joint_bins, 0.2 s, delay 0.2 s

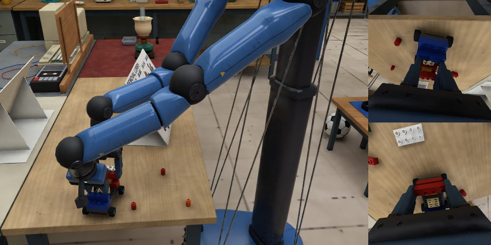R joints -26 37 53 0 -89 -35, 585 37 76, 1 1 -100, -88 48 0, 62. L joints 0 52 22 25 -88 -123, 629 119 92, -23 -42 -88, 88 -48 0, 38. Torso joints 764. Base. Camera 691 916 737, -33 -81 -49, -93 38 1

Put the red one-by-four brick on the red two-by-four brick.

128 129 125 128 130 128 143 128 130 124 128 130 127 104 128 128 128 128
